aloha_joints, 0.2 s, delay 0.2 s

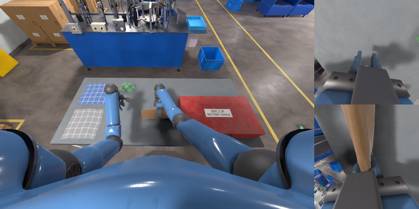R joints -21 37 48 11 -112 -68, 493 -19 838, -49 0 -87, 87 0 -49, 26. L joints 8 16 98 0 -112 61, 521 280 902, 3 0 -100, 94 -34 3, 30. Torso joints 705. Base. Head 0 58. Camera 99 0 1617, 53 0 -85, 0 -100 0
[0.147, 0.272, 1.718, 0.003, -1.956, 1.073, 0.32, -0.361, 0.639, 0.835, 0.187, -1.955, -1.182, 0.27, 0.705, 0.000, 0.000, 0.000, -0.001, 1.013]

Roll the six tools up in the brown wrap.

[0.147, 0.271, 1.719, 0.003, -1.956, 1.073, 0.32, -0.360, 0.648, 0.813, 0.186, -1.944, -1.186, 0.50, 0.705, 0.000, 0.000, 0.001, 0.000, 1.013]
